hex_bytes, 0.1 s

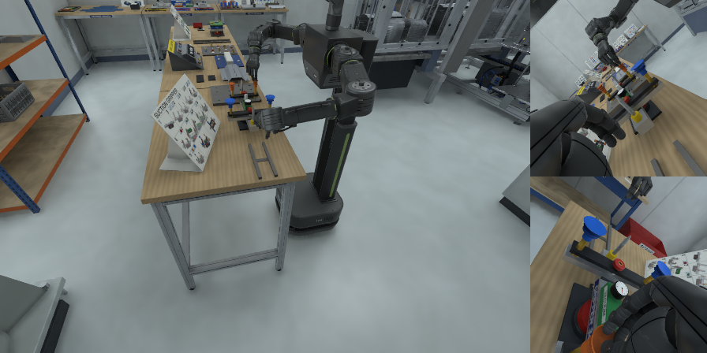R -43 514 1357, 0 100 0, -18 0 -98, 4, tips 13 31 104, 20 47 105, 5 47 105, -9 34 55, -18 32 50. L 11 525 849, -8 94 33, 23 34 -91, 52, tips 13 -7 105, 20 -71 106, 6 -72 105, -9 -34 55, -18 -33 50. Base. Camera 1595, 1 67 74, 100 -2 0

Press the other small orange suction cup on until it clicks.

800800800800800800FFF80784E7DF7F97D97F38007DC7F28007FF7F18008008008008008008008008005A8800800800800800800800800800800800800800800800800800800
